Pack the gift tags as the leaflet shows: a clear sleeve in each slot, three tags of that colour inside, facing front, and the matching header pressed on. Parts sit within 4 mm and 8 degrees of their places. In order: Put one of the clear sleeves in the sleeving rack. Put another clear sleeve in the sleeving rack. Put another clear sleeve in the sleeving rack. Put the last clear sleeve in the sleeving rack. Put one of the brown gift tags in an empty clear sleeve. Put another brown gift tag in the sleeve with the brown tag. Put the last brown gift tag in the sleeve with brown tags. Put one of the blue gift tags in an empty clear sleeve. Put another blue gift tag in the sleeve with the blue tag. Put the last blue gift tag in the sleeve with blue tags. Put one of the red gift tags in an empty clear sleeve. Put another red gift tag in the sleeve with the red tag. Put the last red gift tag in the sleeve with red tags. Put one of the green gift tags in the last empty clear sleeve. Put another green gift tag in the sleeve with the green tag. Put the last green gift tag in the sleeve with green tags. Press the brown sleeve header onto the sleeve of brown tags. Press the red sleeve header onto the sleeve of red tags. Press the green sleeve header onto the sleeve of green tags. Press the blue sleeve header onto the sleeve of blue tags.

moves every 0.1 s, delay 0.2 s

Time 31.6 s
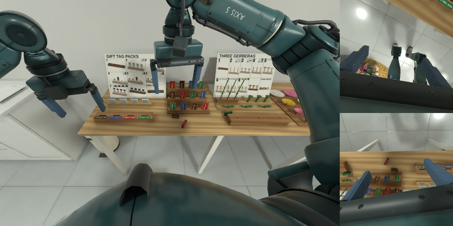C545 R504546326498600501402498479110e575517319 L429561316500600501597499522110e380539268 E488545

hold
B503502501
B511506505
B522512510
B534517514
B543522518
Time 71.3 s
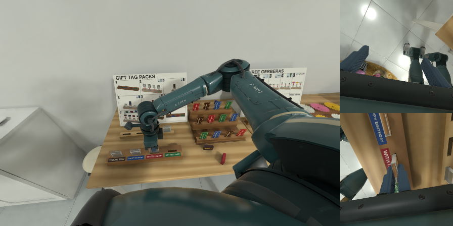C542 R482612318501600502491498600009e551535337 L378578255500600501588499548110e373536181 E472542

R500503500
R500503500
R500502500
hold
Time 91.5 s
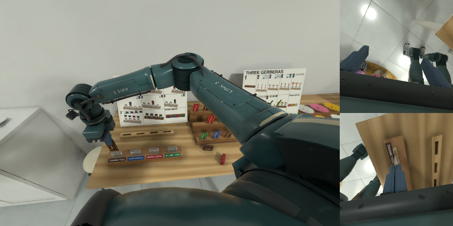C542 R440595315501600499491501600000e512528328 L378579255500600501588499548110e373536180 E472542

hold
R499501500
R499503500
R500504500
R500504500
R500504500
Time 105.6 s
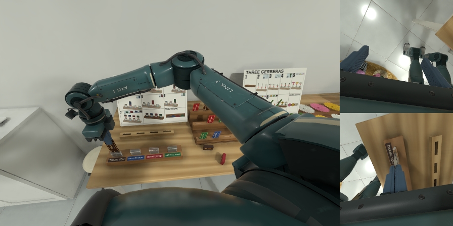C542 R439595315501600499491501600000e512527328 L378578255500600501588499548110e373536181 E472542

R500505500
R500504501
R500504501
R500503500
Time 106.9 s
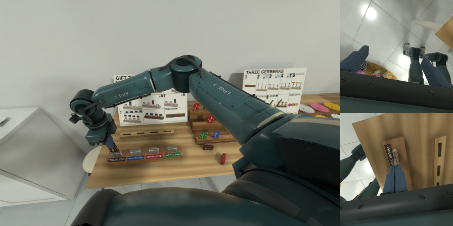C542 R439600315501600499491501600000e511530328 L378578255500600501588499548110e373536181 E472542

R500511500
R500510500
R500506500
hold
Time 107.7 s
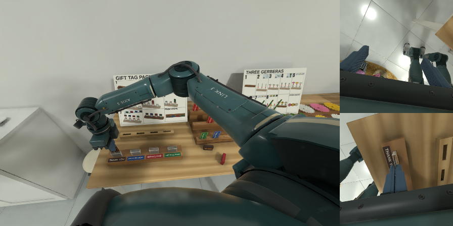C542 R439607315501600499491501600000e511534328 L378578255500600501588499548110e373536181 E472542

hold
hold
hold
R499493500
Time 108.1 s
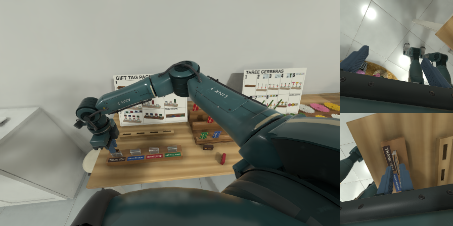C542 R440607315501600499491501600015e511534328 L378578255500600501588499548110e373536181 E472542

R499488500
R500490500
hold
R500500500
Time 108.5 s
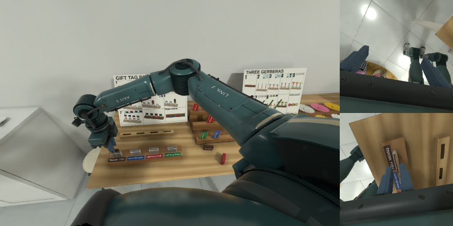C542 R439603315501600499491501600015e511532328 L378578255500600501588499548110e373536181 E472542

hold
R502500501500500500504
R513498507
R525495514
R536495521
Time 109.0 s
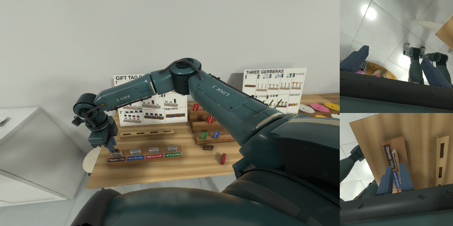C542 R440603315501600499491501600019e512532328 L378578255500600501588499548110e373536181 E472542

R541496525
R544497527
R544496527
R543496526e543493506
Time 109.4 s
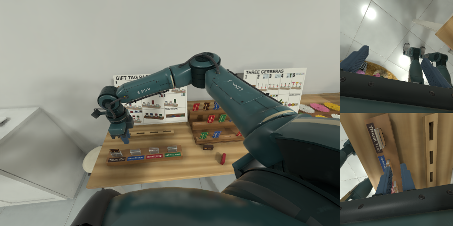C542 R456601324501600499491501600019e526530334 L378578255500600501588499548110e373536181 E472542

R543495526501500499500
R542495526
R541495527
R542496528500500500500
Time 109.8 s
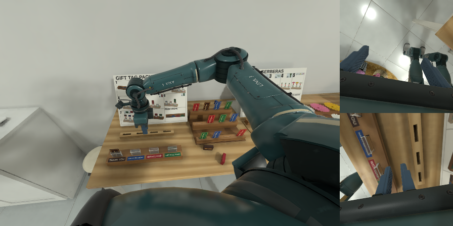C542 R474599335501600500491500600019e545527336 L378578255500600501588499548110e373536181 E472542

R543497528
R543497527
R543496527501500500500
R543496527e534498489
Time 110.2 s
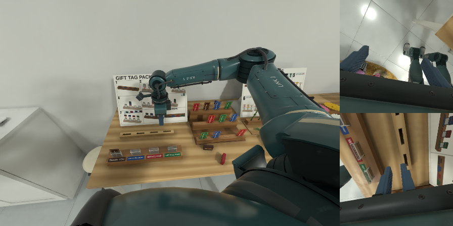C542 R490598345501600500491500600019e562527335 L378578255500600501588499548110e373536181 E472542

R544495527e531497488
R543495526
R544495526
R545495526501500499500
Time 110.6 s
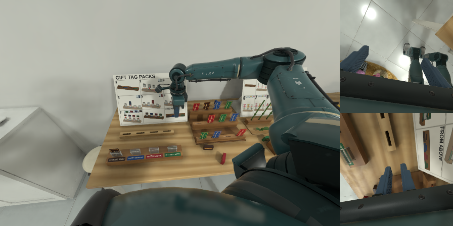C542 R510595358500600501491499600019e577526331 L378578255500600501588499548110e373535181 E472542

R544495526
R541496526
R538498525
R537499523e511500493
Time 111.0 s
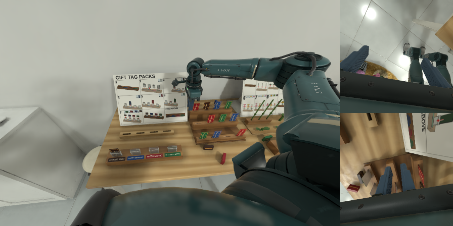C542 R529593369501600502491498600019e588528325 L378577255500600501588499548110e373536181 E472542

R538499522e510499493
R538500522
R535502521
R525502517
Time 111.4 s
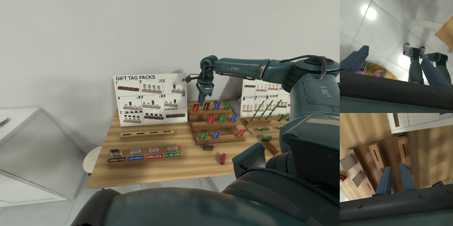C542 R545593379501600502491498600019e593529322 L378579255500600501588499548110e373535181 E472542

R515504510
R510505506
R510504505
R506503504
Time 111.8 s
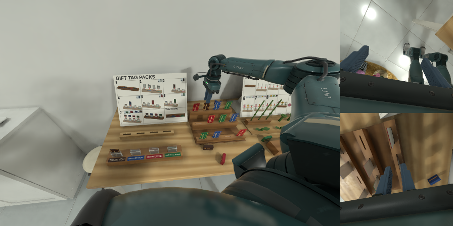C542 R555594385501600502491499600019e595530321 L378578255500600501588499548110e373536181 E472542

R502501502
hold
hold
R500506499
R500511499
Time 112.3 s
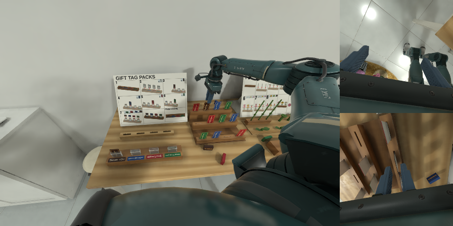C542 R557595386501600502491498600019e595531321 L378578255500600501588499548110e373536181 E472542

R500515499
R500513499
R500509500
R500503500
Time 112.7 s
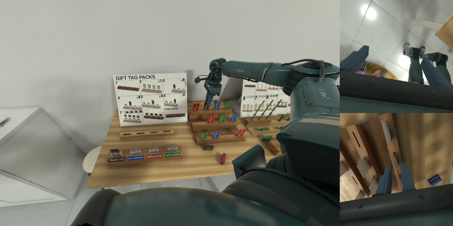C542 R557599386501600502491498600019e594532321 L378578255500600501588499548110e373536181 E472542

R500500500
hold
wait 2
R500500500500500500481
hold
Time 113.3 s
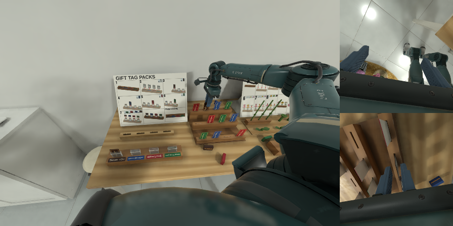C542 R557601386501600502491498600019e594533321 L378578255500600501588499548110e373536181 E472542

hold
hold
hold
hold
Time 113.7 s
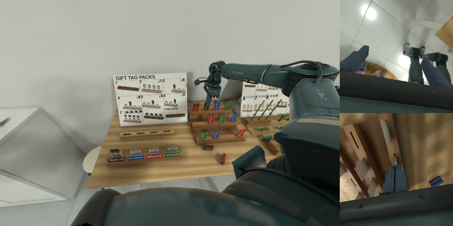C542 R557601386501600502491498600000e594533321 L378578255500600501588499548110e373536181 E472542

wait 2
R500495500
R500490500
R499487500
R499486499
R497476498
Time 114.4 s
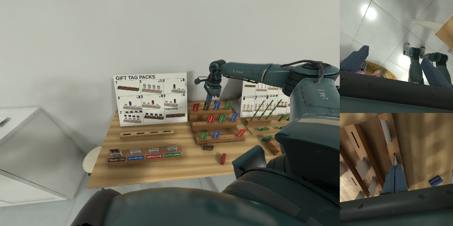C542 R557599386501600502491498600000e595532321 L378578255500600501588499548110e373536181 E472542

R495466496
R494460495
R492463493e500487498
R479476485
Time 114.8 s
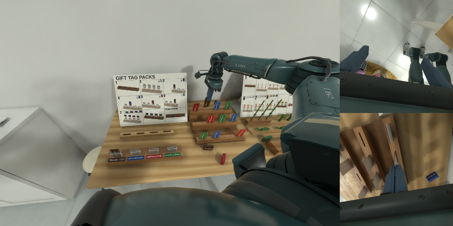C542 R555589385501600502491498600000e595530320 L378578255500600501588499548110e373536181 E472542

R465492477
R457500473
R456501474
R455501474
